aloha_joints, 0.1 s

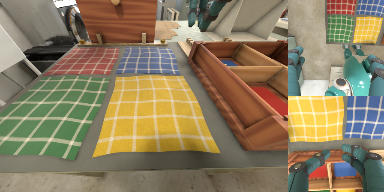R joints 111 57 -93 105 -76 75 -113, 451 -126 172, 0 0 -100, 100 2 0, 22, tips 0 -20 145, 12 19 146, -12 19 147. L joints 3 147 39 82 -34 110 -61, 333 286 526, 0 0 -100, 0 -100 0, 126, tips 0 75 145, 12 -74 147, -12 -74 147. Torso joints 469. Base. Head 0 48. Camera 186 0 217, 67 0 -74, 0 -100 0
[0.051, 2.562, 0.684, 1.430, -0.586, 1.914, -1.065, 1.00, 0.000, 0.075, 0.145, 0.012, -0.074, 0.147, -0.012, -0.074, 0.147, 1.933, 0.996, -1.626, 1.835, -1.325, 1.315, -1.975, 0.17, 0.000, -0.020, 0.145, 0.012, 0.019, 0.146, -0.012, 0.019, 0.147, 0.469, 0.000, 0.000, 0.000, -0.001, 0.837]

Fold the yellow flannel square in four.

[0.058, 2.557, 0.681, 1.437, -0.591, 1.908, -1.055, 1.00, 0.000, 0.075, 0.145, 0.012, -0.074, 0.147, -0.012, -0.074, 0.147, 1.933, 0.995, -1.626, 1.836, -1.325, 1.314, -1.974, 0.17, 0.000, -0.020, 0.145, 0.012, 0.019, 0.146, -0.012, 0.019, 0.147, 0.469, 0.000, 0.000, 0.000, -0.001, 0.837]
